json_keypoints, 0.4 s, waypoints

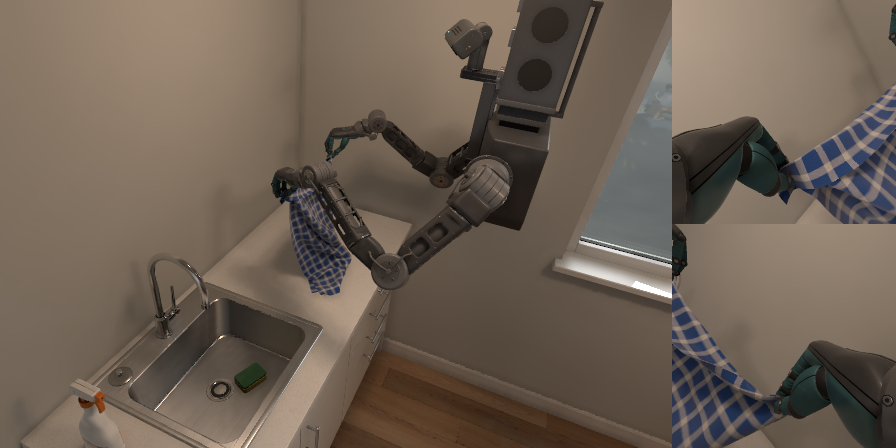R 645 -145 1309, 34 14 -93, 87 33 37, 0, tips 13 37 125, 18 51 126, 4 50 125, -12 47 122. L 651 223 1311, 35 -13 -93, -87 32 -37, 0, tips 14 -37 125, 19 -51 125, 4 -49 127, -13 -47 122. Base. Camera 16 1363 2060, 30 -78 -55, -91 -40 6
{"right": {"points": [603.8, -161.3, 1420.2, 636.2, -148.2, 1304.9, 653.6, -141.5, 1312.3], "thumb": [13.4, 37.5, 125.5], "index": [17.8, 51.2, 125.7], "middle": [3.9, 50.2, 125.2], "ring": [-12.5, 46.5, 122.1]}, "left": {"points": [609.5, 238.9, 1422.5, 642.7, 226.7, 1307.4, 660.1, 220.3, 1314.8], "thumb": [14.4, -36.8, 125.2], "index": [19.4, -51.2, 125.5], "middle": [3.5, -49.4, 126.8], "ring": [-12.6, -47.3, 122.0]}, "base": [0.0, 0.0, 0.000]}

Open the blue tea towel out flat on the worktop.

{"right": {"points": [675.2, -169.7, 1543.2, 730.7, -147.2, 1438.7, 746.2, -141.0, 1450.2], "thumb": [17.6, 64.8, 114.7], "index": [19.5, 34.6, 119.4], "middle": [4.7, 43.7, 121.7], "ring": [-12.5, 46.4, 122.0]}, "left": {"points": [675.8, 248.6, 1546.5, 732.3, 227.4, 1442.3, 747.7, 221.7, 1453.7], "thumb": [17.8, -63.3, 114.5], "index": [20.0, -37.3, 119.2], "middle": [4.7, -39.8, 121.6], "ring": [-12.6, -48.1, 122.0]}, "base": [0.1, 0.0, 0.000]}
